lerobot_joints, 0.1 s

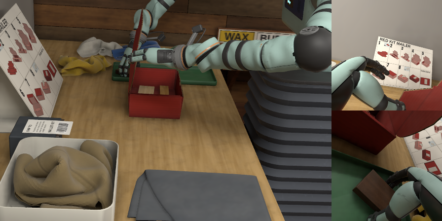R joints 78 49 -125 60 3 31 73, 556 -285 17, 0 0 -100, 59 81 0, 66, tips 12 0 104, 18 78 106, 3 79 106. L joints 43 71 -61 115 -7 -27 164, 522 175 218, 34 -82 -46, -94 -32 -12, 59, tips 13 -3 105, 18 -74 105, 3 -75 105. Torso joints 311. Base. Camera 569 1490 645, -8 -91 -40, -100 5 7
{"right_j1.pos": 78.3, "right_j2.pos": 48.6, "right_j3.pos": -125.2, "right_j4.pos": 59.5, "right_j5.pos": 3.2, "right_j6.pos": 30.6, "right_j7.pos": 72.7, "right_grip.pos": 82, "right_thumb_x.pos": 12.4, "right_thumb_y.pos": -0.3, "right_thumb_z.pos": 104.4, "right_index_x.pos": 17.6, "right_index_y.pos": 78.2, "right_index_z.pos": 105.5, "right_middle_x.pos": 3.4, "right_middle_y.pos": 78.9, "right_middle_z.pos": 105.6, "left_j1.pos": 43.2, "left_j2.pos": 71.1, "left_j3.pos": -61.4, "left_j4.pos": 114.6, "left_j5.pos": -6.6, "left_j6.pos": -27.0, "left_j7.pos": 163.9, "left_grip.pos": 73, "left_thumb_x.pos": 12.8, "left_thumb_y.pos": -3.5, "left_thumb_z.pos": 104.5, "left_index_x.pos": 17.8, "left_index_y.pos": -74.4, "left_index_z.pos": 105.2, "left_middle_x.pos": 3.2, "left_middle_y.pos": -74.8, "left_middle_z.pos": 105.0, "t1.pos": 311.1, "forward.pos": 0.0, "left.pos": 0.0, "turn_left.pos": 0.0}

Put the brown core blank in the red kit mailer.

{"right_j1.pos": 78.3, "right_j2.pos": 48.4, "right_j3.pos": -125.2, "right_j4.pos": 59.2, "right_j5.pos": 3.2, "right_j6.pos": 30.7, "right_j7.pos": 72.8, "right_grip.pos": 82, "right_thumb_x.pos": 12.5, "right_thumb_y.pos": -0.4, "right_thumb_z.pos": 104.4, "right_index_x.pos": 18.0, "right_index_y.pos": 78.2, "right_index_z.pos": 105.4, "right_middle_x.pos": 3.4, "right_middle_y.pos": 78.9, "right_middle_z.pos": 104.6, "left_j1.pos": 43.2, "left_j2.pos": 71.0, "left_j3.pos": -61.4, "left_j4.pos": 114.6, "left_j5.pos": -6.6, "left_j6.pos": -27.0, "left_j7.pos": 163.9, "left_grip.pos": 73, "left_thumb_x.pos": 12.8, "left_thumb_y.pos": -3.3, "left_thumb_z.pos": 104.5, "left_index_x.pos": 17.8, "left_index_y.pos": -74.4, "left_index_z.pos": 105.1, "left_middle_x.pos": 3.2, "left_middle_y.pos": -74.9, "left_middle_z.pos": 104.9, "t1.pos": 311.0, "forward.pos": 0.0, "left.pos": 0.0, "turn_left.pos": 0.0}
